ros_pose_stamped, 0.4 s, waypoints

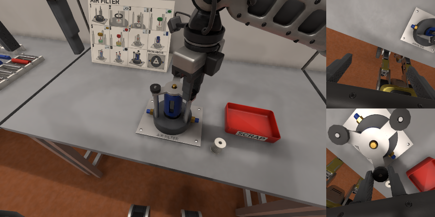R 382 -43 180, 0 -1 -100, 79 -62 0, 29. L 331 229 315, 0 0 -100, 0 -100 0, 110. Base. Head 5 50. Camera 117 7 423, 64 6 -77, 9 -100 0
right_pose: {position: {x: 0.3816, y: -0.0429, z: 0.1796}, orientation: {x: 0.899, y: 0.438, z: -0.002, w: 0.003}}
right_gripper: {position: 0.0291}
left_pose: {position: {x: 0.3314, y: 0.2294, z: 0.3149}, orientation: {x: 1.000, y: 0.000, z: 0.000, w: 0.000}}
left_gripper: {position: 0.1100}
base: {forward: 0.0000, left: 0.0000, turn_left: 0.000}
head: {pan: 0.086, tilt: 0.873}

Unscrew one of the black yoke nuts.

right_gripper: {position: 0.0451}
left_pose: {position: {x: 0.3316, y: 0.2293, z: 0.3151}, orientation: {x: 1.000, y: 0.000, z: 0.000, w: 0.000}}
head: {pan: 0.086, tilt: 0.871}
